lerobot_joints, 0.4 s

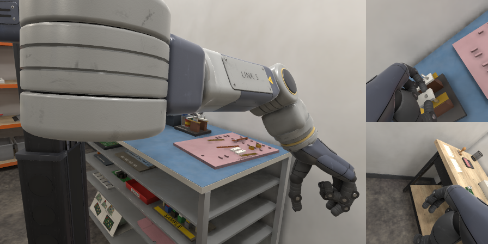R joints 65 97 -94 113 64 -60 58, 492 -240 175, 1 0 -100, 100 0 1, 49, tips 15 14 125, 24 79 126, 6 78 125, -10 40 66, -21 40 60. L joints 94 52 -36 69 41 -76 -16, 304 727 108, 2 1 -100, -75 -66 -2, 7, tips 18 -31 106, 18 -62 107, 7 -45 63, -10 -42 56, -22 -42 51. Torso joints 620. Base. Camera 251 -658 428, -2 97 -25, 100 3 4
{"right_j1.pos": 64.7, "right_j2.pos": 97.2, "right_j3.pos": -94.4, "right_j4.pos": 112.7, "right_j5.pos": 63.8, "right_j6.pos": -60.0, "right_j7.pos": 57.7, "right_grip.pos": 51, "right_thumb_x.pos": 15.0, "right_thumb_y.pos": 14.4, "right_thumb_z.pos": 124.5, "right_index_x.pos": 23.9, "right_index_y.pos": 78.7, "right_index_z.pos": 125.6, "right_middle_x.pos": 5.9, "right_middle_y.pos": 78.4, "right_middle_z.pos": 125.4, "right_ring_x.pos": -10.2, "right_ring_y.pos": 39.8, "right_ring_z.pos": 66.5, "right_little_x.pos": -21.3, "right_little_y.pos": 39.6, "right_little_z.pos": 59.7, "left_j1.pos": 94.2, "left_j2.pos": 52.3, "left_j3.pos": -35.6, "left_j4.pos": 68.9, "left_j5.pos": 40.9, "left_j6.pos": -75.7, "left_j7.pos": -15.8, "left_grip.pos": 8, "left_thumb_x.pos": 17.5, "left_thumb_y.pos": -31.3, "left_thumb_z.pos": 106.1, "left_index_x.pos": 18.4, "left_index_y.pos": -62.2, "left_index_z.pos": 107.5, "left_middle_x.pos": 6.7, "left_middle_y.pos": -44.8, "left_middle_z.pos": 63.1, "left_ring_x.pos": -10.0, "left_ring_y.pos": -42.0, "left_ring_z.pos": 56.0, "left_little_x.pos": -22.0, "left_little_y.pos": -41.7, "left_little_z.pos": 50.6, "t1.pos": 619.7, "forward.pos": 0.0, "left.pos": 0.0, "turn_left.pos": 0.0}

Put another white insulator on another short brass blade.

{"right_j1.pos": 64.7, "right_j2.pos": 97.2, "right_j3.pos": -94.4, "right_j4.pos": 112.7, "right_j5.pos": 63.8, "right_j6.pos": -60.0, "right_j7.pos": 57.7, "right_grip.pos": 51, "right_thumb_x.pos": 15.1, "right_thumb_y.pos": 14.2, "right_thumb_z.pos": 124.5, "right_index_x.pos": 23.9, "right_index_y.pos": 78.7, "right_index_z.pos": 125.5, "right_middle_x.pos": 5.8, "right_middle_y.pos": 77.5, "right_middle_z.pos": 125.4, "right_ring_x.pos": -10.3, "right_ring_y.pos": 39.9, "right_ring_z.pos": 66.4, "right_little_x.pos": -21.7, "right_little_y.pos": 39.6, "right_little_z.pos": 59.1, "left_j1.pos": 94.2, "left_j2.pos": 52.2, "left_j3.pos": -35.7, "left_j4.pos": 68.2, "left_j5.pos": 41.1, "left_j6.pos": -75.6, "left_j7.pos": -16.4, "left_grip.pos": 0, "left_thumb_x.pos": 17.7, "left_thumb_y.pos": -35.6, "left_thumb_z.pos": 103.7, "left_index_x.pos": 19.3, "left_index_y.pos": -56.3, "left_index_z.pos": 104.9, "left_middle_x.pos": 6.7, "left_middle_y.pos": -44.8, "left_middle_z.pos": 63.1, "left_ring_x.pos": -10.1, "left_ring_y.pos": -42.2, "left_ring_z.pos": 55.9, "left_little_x.pos": -21.7, "left_little_y.pos": -41.7, "left_little_z.pos": 50.5, "t1.pos": 619.8, "forward.pos": 0.0, "left.pos": -0.1, "turn_left.pos": 0.0}
